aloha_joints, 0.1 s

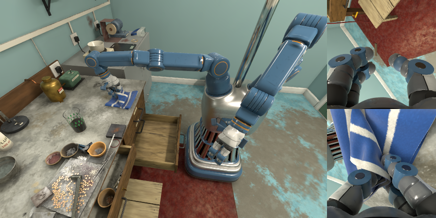R joints 68 60 -53 21 46 107 5, 165 -715 798, 0 36 -93, -1 -93 -36, 0, tips 0 -5 116, 17 9 120, -17 9 120. L joints -50 52 -20 87 8 20 -12, 535 -191 863, 44 -38 -81, -62 53 -58, 22, tips 0 23 115, 15 -21 117, -15 -22 117. Torso joints 15. Camera 831 -347 1342, -72 -10 -69, -14 99 1
[-0.872, 0.908, -0.355, 1.526, 0.133, 0.341, -0.208, 0.19, 0.000, 0.023, 0.115, 0.015, -0.021, 0.117, -0.015, -0.022, 0.117, 1.182, 1.047, -0.927, 0.373, 0.807, 1.873, 0.091, 0.00, 0.000, -0.005, 0.116, 0.017, 0.009, 0.120, -0.017, 0.009, 0.120, 0.015]

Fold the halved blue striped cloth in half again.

[-0.872, 0.908, -0.355, 1.526, 0.133, 0.341, -0.208, 0.20, 0.000, 0.023, 0.116, 0.015, -0.022, 0.118, -0.015, -0.022, 0.117, 1.163, 1.031, -0.935, 0.417, 0.800, 1.833, 0.073, 0.00, 0.000, 0.003, 0.111, 0.016, 0.003, 0.117, -0.015, 0.002, 0.117, 0.015]
